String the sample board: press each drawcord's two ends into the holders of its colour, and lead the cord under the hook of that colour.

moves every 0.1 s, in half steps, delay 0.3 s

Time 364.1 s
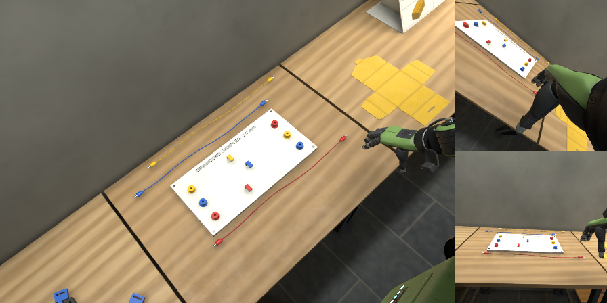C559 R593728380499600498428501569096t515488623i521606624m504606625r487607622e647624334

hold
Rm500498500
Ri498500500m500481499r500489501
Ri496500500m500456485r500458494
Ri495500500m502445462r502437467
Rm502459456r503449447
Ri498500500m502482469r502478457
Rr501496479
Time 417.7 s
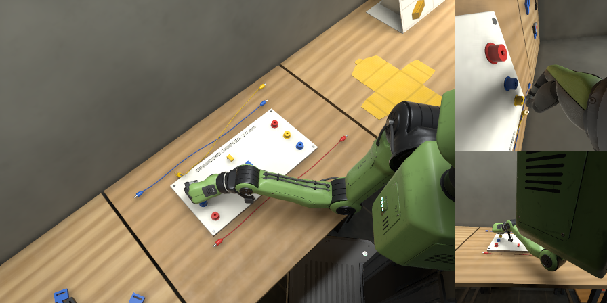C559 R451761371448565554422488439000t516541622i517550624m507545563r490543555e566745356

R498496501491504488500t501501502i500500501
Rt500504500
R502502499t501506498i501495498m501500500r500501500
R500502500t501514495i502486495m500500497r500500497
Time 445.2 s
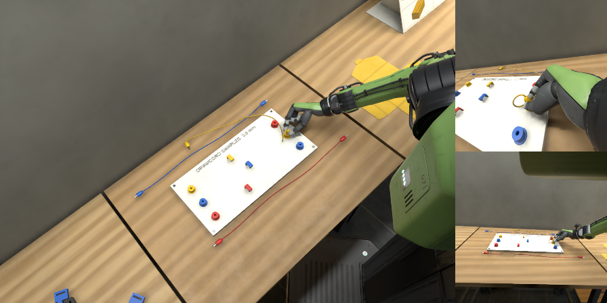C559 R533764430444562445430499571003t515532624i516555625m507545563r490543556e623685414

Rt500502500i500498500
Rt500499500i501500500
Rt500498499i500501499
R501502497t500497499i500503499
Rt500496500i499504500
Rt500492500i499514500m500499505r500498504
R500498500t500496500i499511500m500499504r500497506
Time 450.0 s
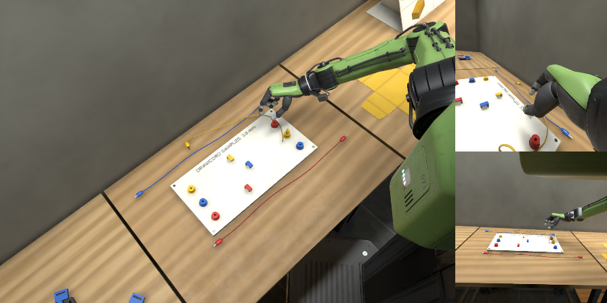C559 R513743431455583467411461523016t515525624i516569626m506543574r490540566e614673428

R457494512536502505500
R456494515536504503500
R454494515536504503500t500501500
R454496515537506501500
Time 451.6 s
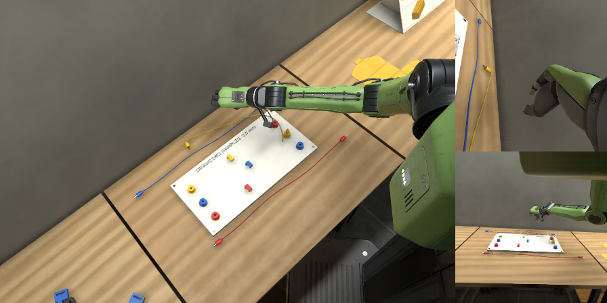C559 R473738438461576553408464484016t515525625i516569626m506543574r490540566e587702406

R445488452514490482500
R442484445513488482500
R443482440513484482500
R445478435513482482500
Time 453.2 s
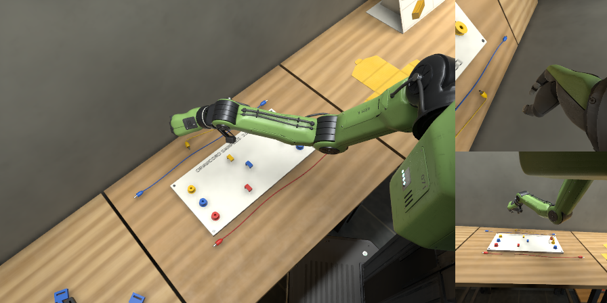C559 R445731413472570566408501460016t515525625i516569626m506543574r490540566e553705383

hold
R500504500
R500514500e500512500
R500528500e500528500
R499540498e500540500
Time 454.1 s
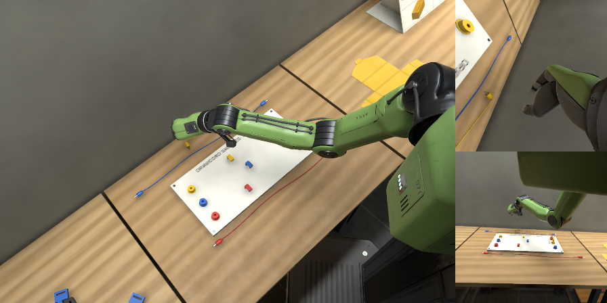C559 R445740413472570566408501460016t515525625i516569626m506543574r490540566e553713383

R499540498e500542500
R499542498e500542500
R500542500e500542500
R500540500e500542500
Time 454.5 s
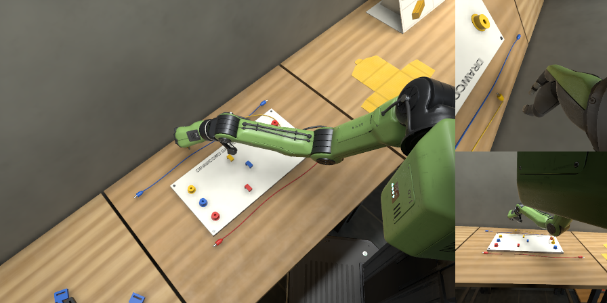C559 R445750413472570566408501460016t515525625i516569626m506543574r490540566e553723383

R500536500e500542500
R500530500e500542500
R500516500
hold
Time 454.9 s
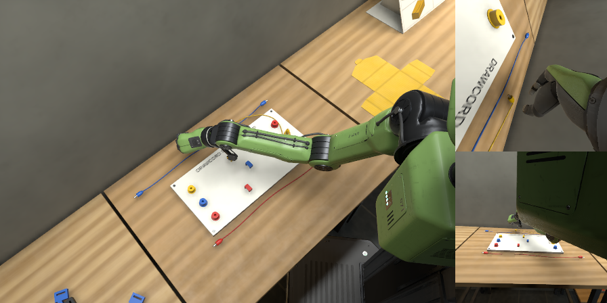C559 R445758413472570566408501460016t515525625i516569626m506543574r490540566e553730383

hold
hold
hold
R496510501
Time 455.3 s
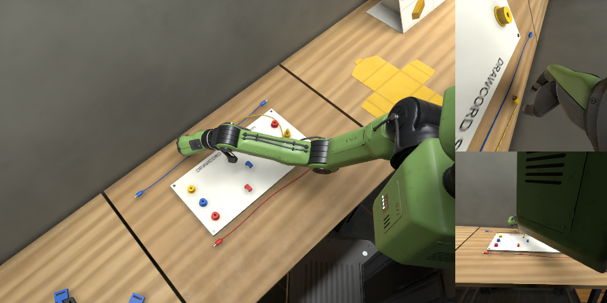C559 R445761414472570566408501460016t515525625i516569626m506543574r490540566e553735383

R493518505
R492522507503500501500
R493522509
R493522509502500499500
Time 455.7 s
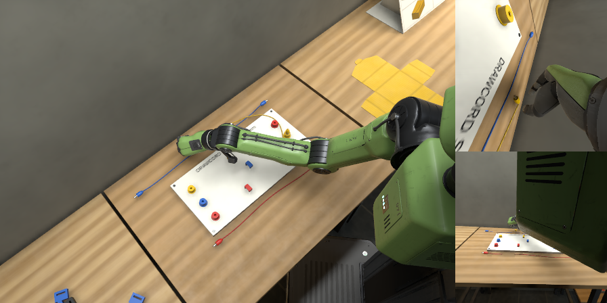C559 R445762414472570566408501460016t515525625i516569626m506543574r490540566e553735383

R492520507
R495518504
R498516501
R500512500
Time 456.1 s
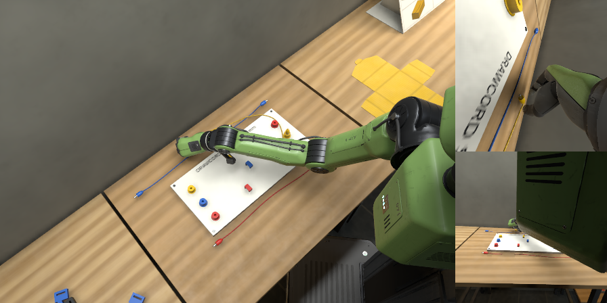C559 R443767416472569566409501460016t515525625i516569626m506543574r490540566e551734383

R499510498500498500500
R499508498
R500506500
R502504499500500500500
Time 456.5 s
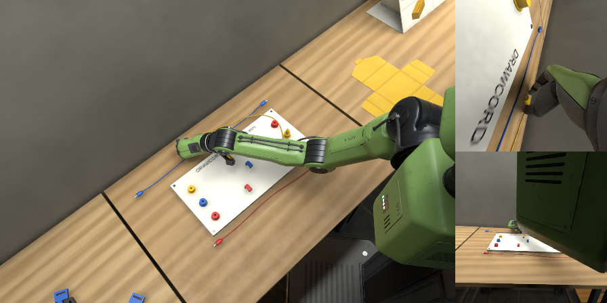C559 R442770416471569566409501459016t515525625i516569626m506543574r490540566e550734383

hold
Ri499500499
hold
R500502500t500505500i500494500
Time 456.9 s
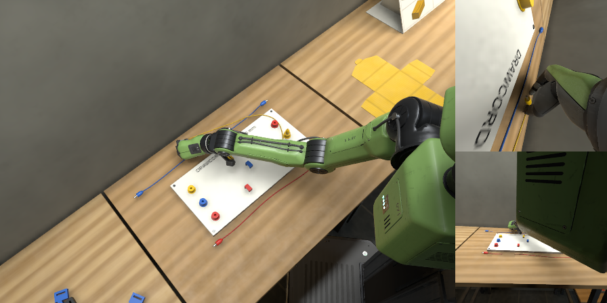C559 R442771416471569566409501459016t514525624i515569625m507543574r490540566e551734383

Ri500496500
Rt501506500i501495500
Rt501505500i501493500
R500502500t501505500i501494500
Rt501505500i501493500
Rt500505500i501492500
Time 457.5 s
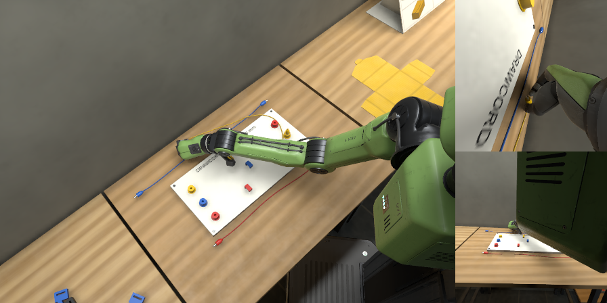C559 R442771416471569566409501459009t514530625i515565626m507543574r490540566e550734383

Rt500505500
Rt500504499i501494498
R501502502t501508497i502490496m500500498r500500498
R505492502t501511496i502488495m500500497r500500497
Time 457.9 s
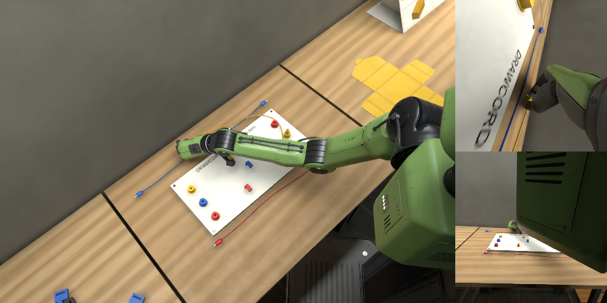C559 R442771416471569566409501459002t515534625i515560627m507543574r490540566e551734382

R509480501m500500497
R510470498500502500500t501508497i501493497m500500497r500500497
R514468497498502501500t501505498i501495498m500500497r500500497
R516470498496504501500m500500497
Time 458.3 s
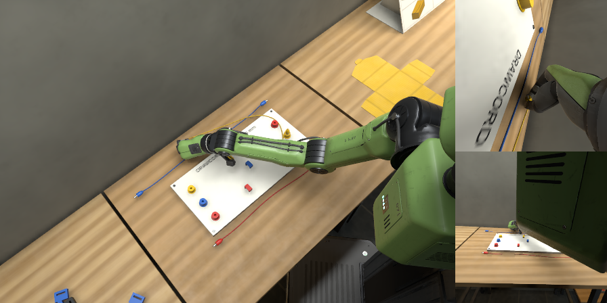C559 R443770416471569566409501459002t515535625i516559626m507543573r490540564e551734383

R519472499494506500500m500500497r500501498
R520474503492508501500r500501499
R523476504490510502500
R526478505487514501500
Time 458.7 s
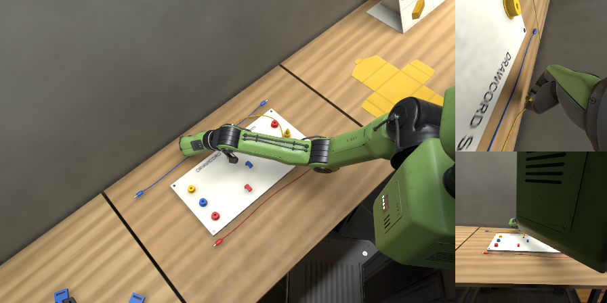C559 R446764416472570566408500461002t515534624i516559626m507544569r490540560e554735384

R528480506484516502500
R529486508482520503500
R531488509478524504500
R532490511476526505500
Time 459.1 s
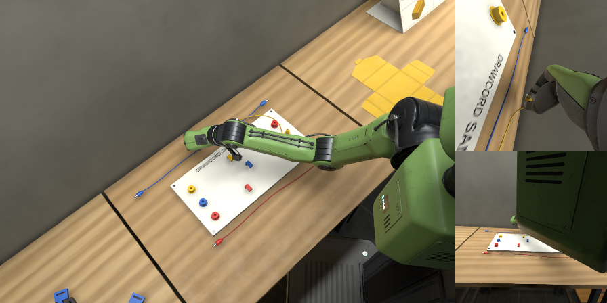C559 R452758417478575562405496470002t515534624i516559626m507544567r490541559e558736387

R532492511476528505500
R530492512476530505500
R531494509476530505500
R531496509476530505500
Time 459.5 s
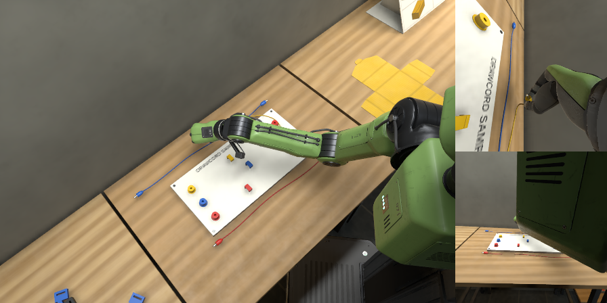C559 R458756418485583553401490487002t515534624i516559626m507544567r490541559e562736390

R533496507478530504500
R531494507479530506500
R530496506479530506500
R530496506481530505500
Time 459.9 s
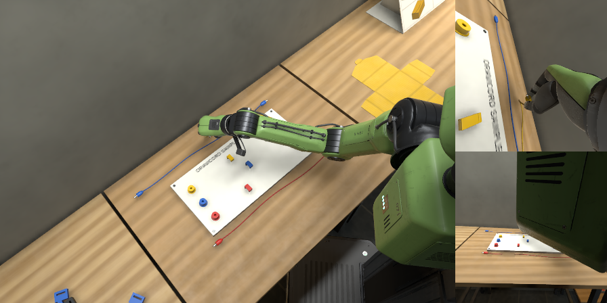C559 R466755421492592538402486514002t515534624i516559626m507544567r490541559e566735395

R527496504482530505500
R527498504482528505500
R527500504482528505500
R527500503485528506500
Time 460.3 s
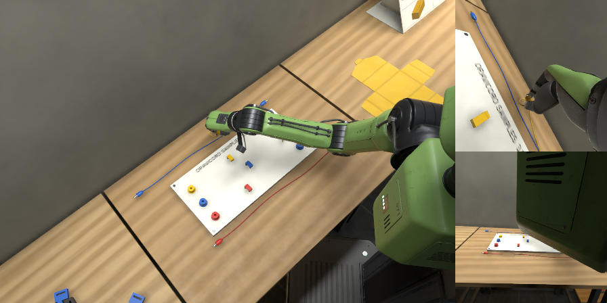C559 R473754422495597524409486538002t515534624i516559626m507544567r490541559e570734398

R525500503484528504500
R525502503486526503500
R524502501489526504500
R524502501488526502500
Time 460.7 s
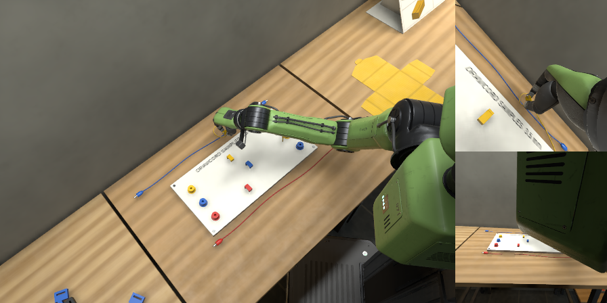C559 R479755423495599513420488559002t515534624i516559626m507544567r490541559e573734400

R522504502488524502500
R522506502491522504500
R520506503492522501500
R519504504492522501500
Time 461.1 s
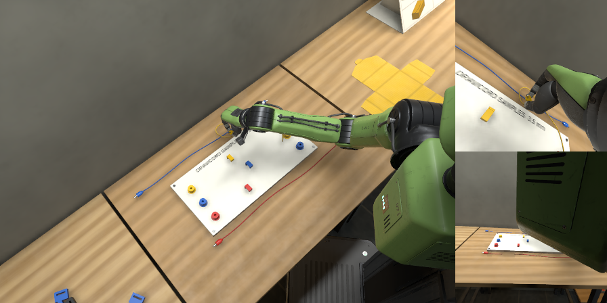C559 R484755423494600505432492573002t515534624i516559626m507544567r490541559e575733401

R518506502493520503500
R520506501494518502500
R518506502494518500500
R515506501494516500500
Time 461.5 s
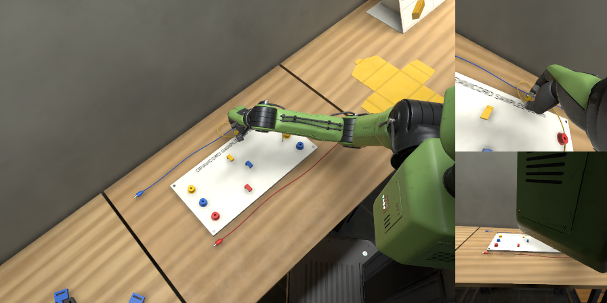C559 R489757424492600499447497585002t515534624i516559626m507544567r490541559e578733403

R513506499496514500500
R509504501
R503502501500502500500
R500500500
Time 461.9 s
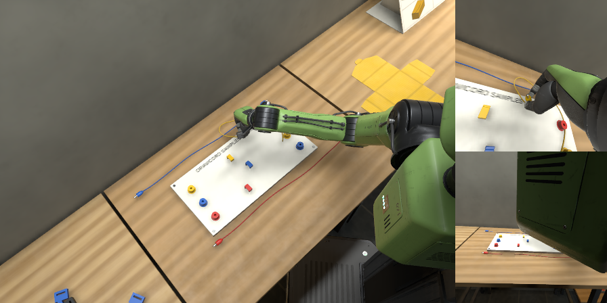C559 R493758424491599495457500590002t515534624i516559626m507544567r490541559e579733403

hold
R500500500500502500500
R507500508500506500500
R515500516500512500500
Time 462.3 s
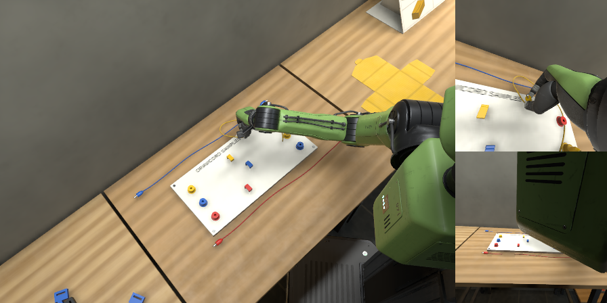C559 R494759424490599495460501592002t515534624i516559626m507544567r490541559e580733403

R519500521500516500500
R521500522502518499500
R521500520501516497500
R520500518501516497500
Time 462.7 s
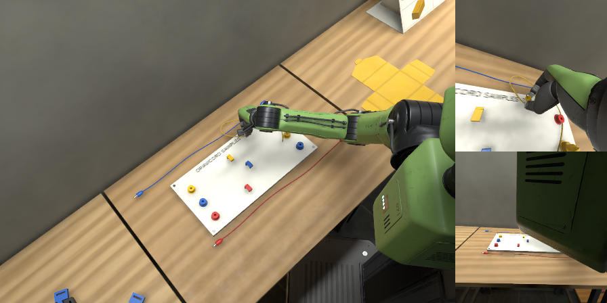C559 R496759426490599495466501594002t515534624i516559626m507544567r490541559e580732404

R520500514502516499500
R521502509500514500500
R521504505501510497500
R520504501501506497500
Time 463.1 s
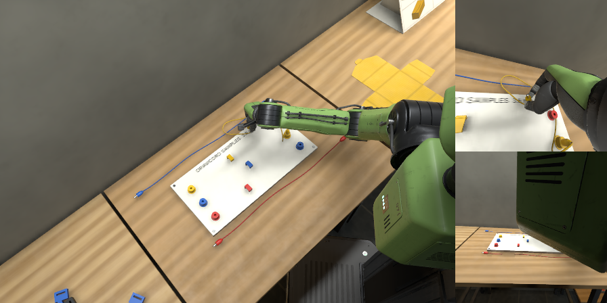C559 R501759431490599497479501598002t515534624i516559626m507544567r490541559e583730407

R518504495
R515504490501498497500
R514506486501492497500
R510506481500488500500t501506499i500496499m500500501r500500501
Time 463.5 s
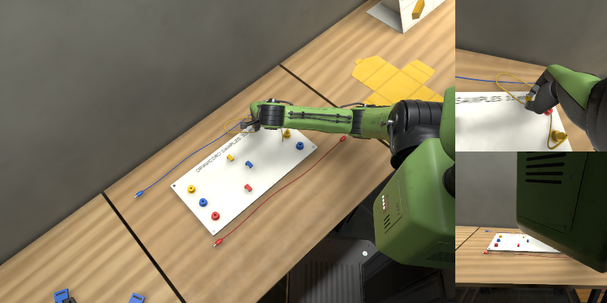C559 R506760431491600498484501599002t515534624i516559626m507544567r490541559e586730408

R505506479500486500500
R500506478499484498500
R495506481499482498500
R490506480500480500500
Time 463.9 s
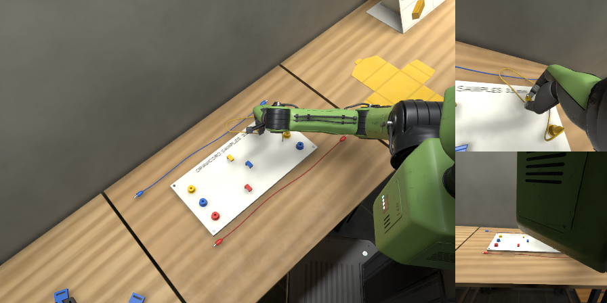C559 R508761428492600497477501597002t515535624i516560626m507544568r490541560e589730408

R486506480500480500500
R484504480499480498500
R480502482499480498500
R476502483500482500500
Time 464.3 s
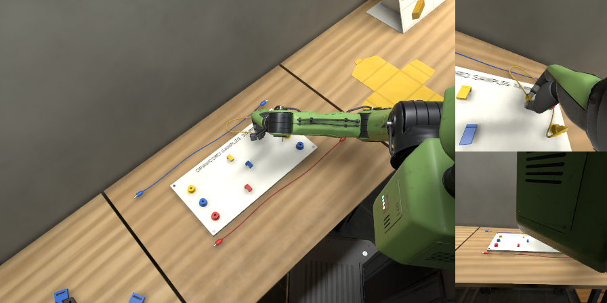C559 R506762423494600496463501593002t515535625i515560626m507544568r490541560e590732405

R475504484500482500500
R475502484500484500500
R475500484500486500500
R476500488500486500500
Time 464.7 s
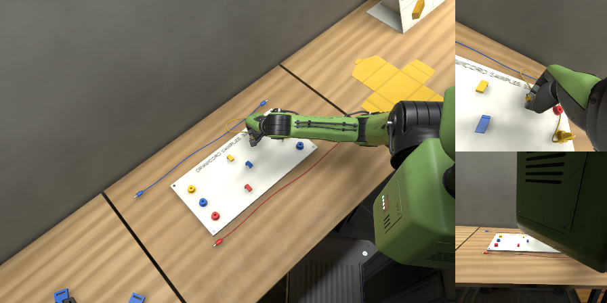C559 R501763420495600496450501587002t515535625i515560626m507544568r490541560e588734402

R484502493
hold
hold
hold
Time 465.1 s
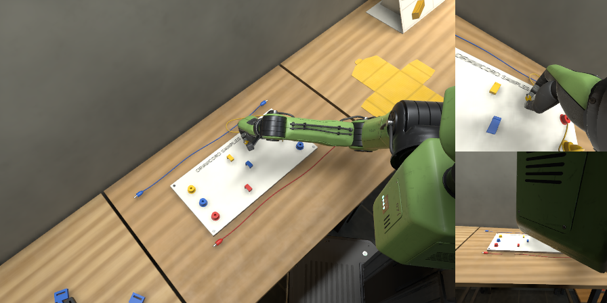C559 R496763417496600496442501582002t515535625i515560626m507544568r490541560e585735400

hold
hold
R503498501
hold
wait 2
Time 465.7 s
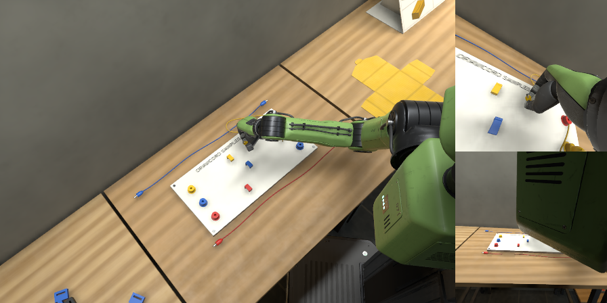C559 R496763417496600496442501582002t515535625i515560626m507544568r490541560e585735399

R499502498
R497504499499502503500
R498504501497504503500
R500504500497504503500
R499506498498504505500
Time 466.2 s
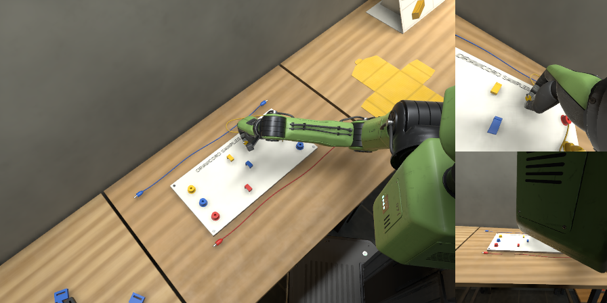C559 R496764417495600495443501582002t515535625i515560626m507544568r490541560e585735399

R497506499498504505500
R497506499498504505500
R497508499498504505500
R499508498497504503500
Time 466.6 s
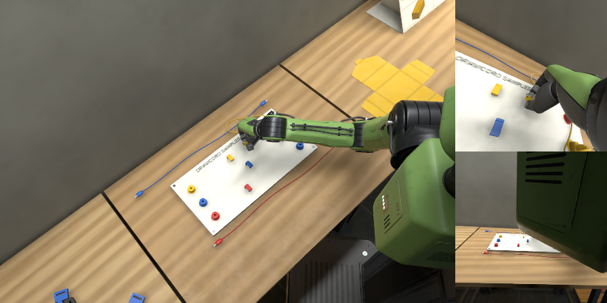C559 R496765417491599494445501584002t516535625i515560626m507544568r490541560e586735399

R499506498497504503500
R497504499497502503500
R497504499499502503500
hold
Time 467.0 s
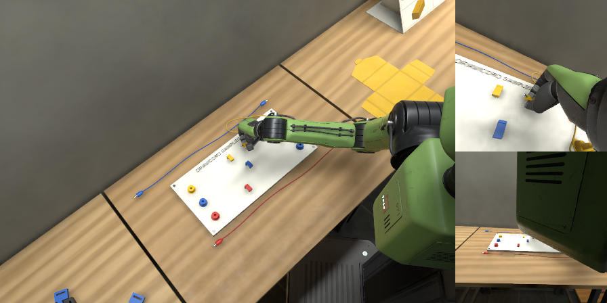C559 R495766417488599492448501585001t516536624i516560626m507544568r490541560e587736399

hold
Rt500503499
Rt500501500i500499500
Rt500499500i500501500
